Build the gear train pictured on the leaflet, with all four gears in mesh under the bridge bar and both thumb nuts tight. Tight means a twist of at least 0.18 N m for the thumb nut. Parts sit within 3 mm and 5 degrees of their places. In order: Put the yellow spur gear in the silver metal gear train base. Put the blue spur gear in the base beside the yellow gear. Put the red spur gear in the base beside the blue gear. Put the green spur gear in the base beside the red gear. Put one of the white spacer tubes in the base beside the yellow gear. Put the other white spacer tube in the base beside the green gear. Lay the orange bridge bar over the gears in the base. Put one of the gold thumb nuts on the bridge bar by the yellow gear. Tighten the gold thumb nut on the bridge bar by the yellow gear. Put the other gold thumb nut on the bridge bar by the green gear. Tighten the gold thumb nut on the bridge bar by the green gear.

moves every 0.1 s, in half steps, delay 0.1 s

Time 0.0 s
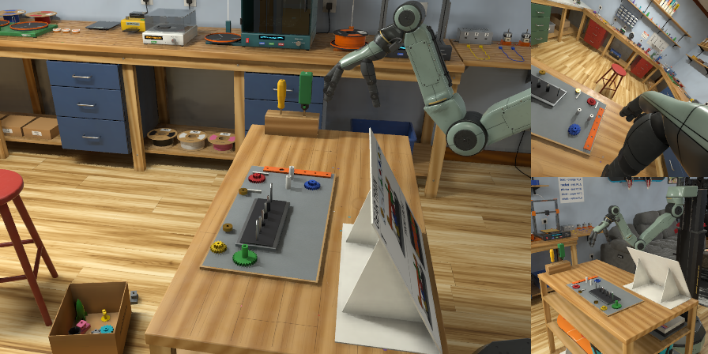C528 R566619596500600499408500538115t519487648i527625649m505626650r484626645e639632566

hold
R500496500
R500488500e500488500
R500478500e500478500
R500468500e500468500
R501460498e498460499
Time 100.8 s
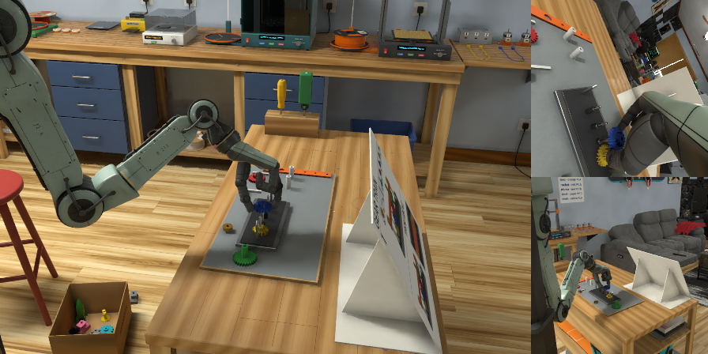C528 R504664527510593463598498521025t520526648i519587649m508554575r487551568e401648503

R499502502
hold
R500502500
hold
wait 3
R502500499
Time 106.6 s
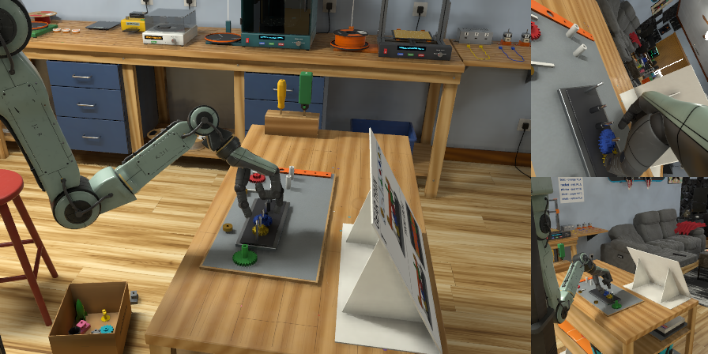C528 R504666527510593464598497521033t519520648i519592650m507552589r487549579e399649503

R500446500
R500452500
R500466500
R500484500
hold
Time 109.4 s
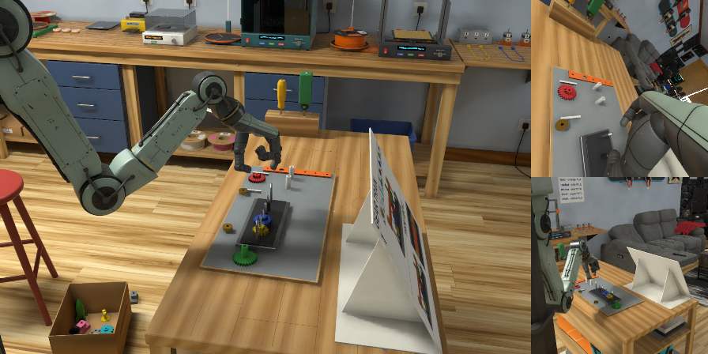C528 R502653555510598482586501552032t522522632i520594640m507552589r487549579e411645511

R496504555508480507500i501491496
R499506554508482507500t500507499i501491499
R497510553508484507500t499497500i500499499
R497512553507484504500t499493500i500499500
R499514554507482504500t500497500i500498500
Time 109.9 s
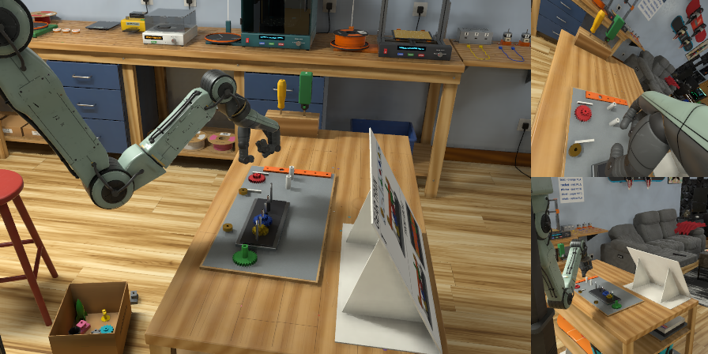C528 R501655571506599491575501566018t522530629i523582630m507552589r487549579e415643514

R501516554508482507500t501504500
R503518553508484507500t501505500
R502522549507484504500t500505500
R498526541507482504500t500504500
R498530537507484504500t500501499i500498499
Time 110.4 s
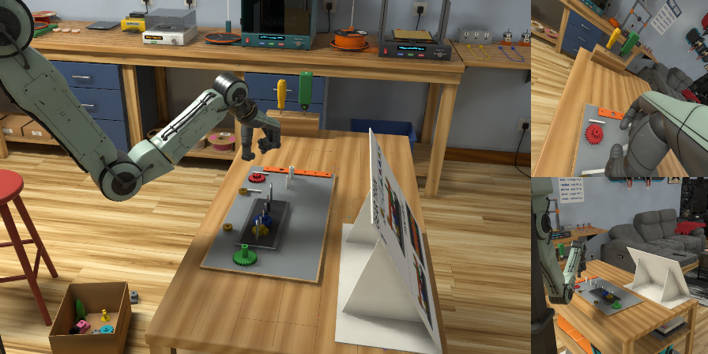C528 R501660586502600497563501578017t522530629i523580630m507552589r487549579e420640519

R499536531505490504500t500499500i500499500
R501538525t500499500
R502540515t500503500i500498500m500500499r500500499
R500540506t500501500i500501500m500500501r500499500
R498534499t500501500i500501500m500500501
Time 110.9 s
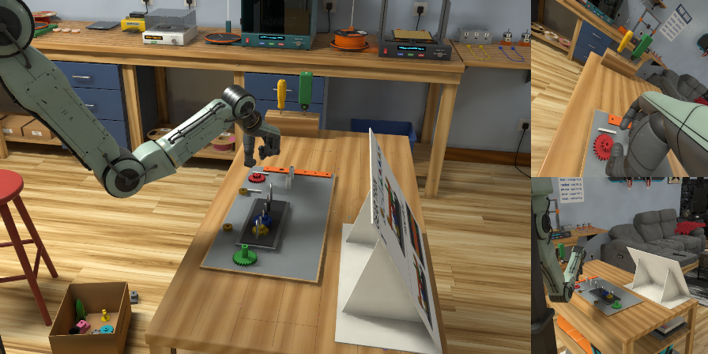C528 R501670594499600500556500583015t522531629i523579630m507552589r487549579e421639520

R499524498r500500501
R501514498
hold
hold
R500498500
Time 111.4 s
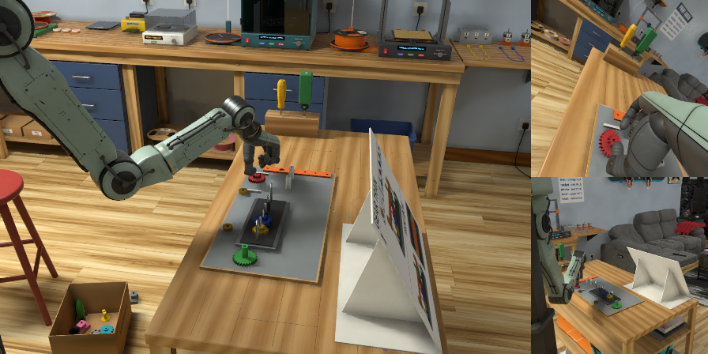C528 R501675594499600501556500583014t522533629i523580630m507552590r487548580e419640519

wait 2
R498506499
R494512498
R496514499
R500514500
R500514500
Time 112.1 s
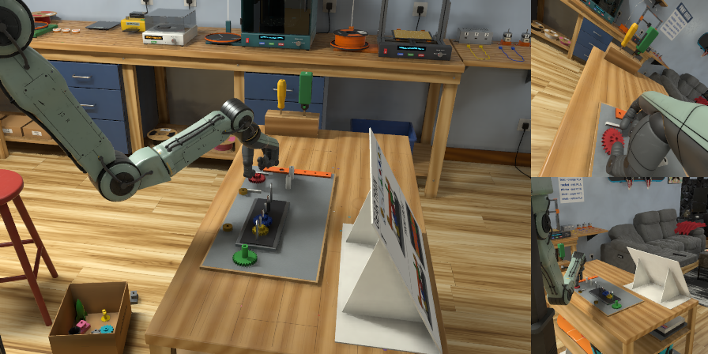C528 R500678594500600501556499583014t522533629i523580630m507552590r487548580e418641519

R500512500
R500508500
R498504499
R498504499
hold
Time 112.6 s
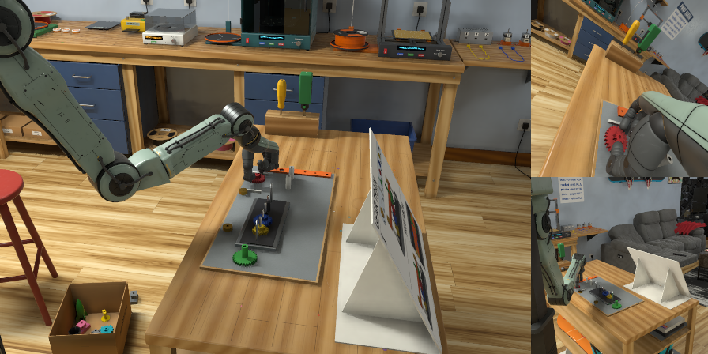C528 R500680594500600501556499583014t522533629i523580630m507552590r487548580e418641518

R501502498
hold
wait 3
R500502500
hold
R500504500
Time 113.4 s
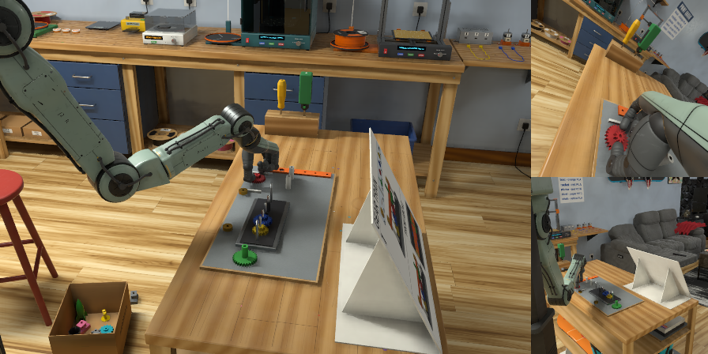C528 R500681594500600501556500583014t522533629i523580630m507552590r487548580e418641518

hold
R500502500
R498504499
hold
Ri500500501
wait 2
Rt500503500i500497500
Rt500505500i500496500
R500502500i500496500
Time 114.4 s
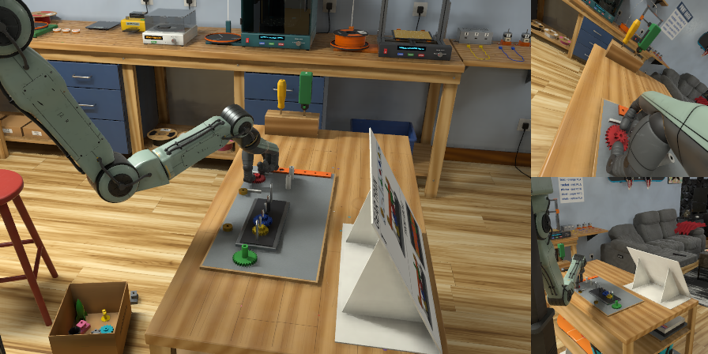C528 R500681594500600501556499583012t522534629i523579630m507552590r487548580e417641518

R500502500i500496501
Rt500497500i500496501
Ri500496501
R500504500t500501499i500499499m500500499r500500499
Rt501504499i501497498m500500497r500500497
Rt501506498i501496498m501500496r500500496
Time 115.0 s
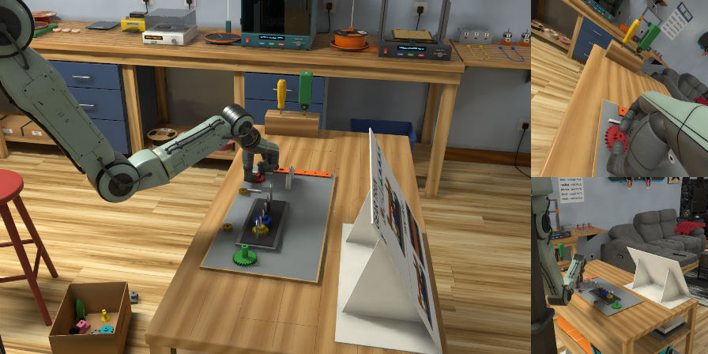C528 R500681594500600501556499583009t522535628i524574630m508552589r487549580e418641518

Rm501500496r500500496
Rt500506498i500494498m500500496r500500497
Rm500500496r500500497
Ri501494498m500500496r500500497
Rm500500496r500501497
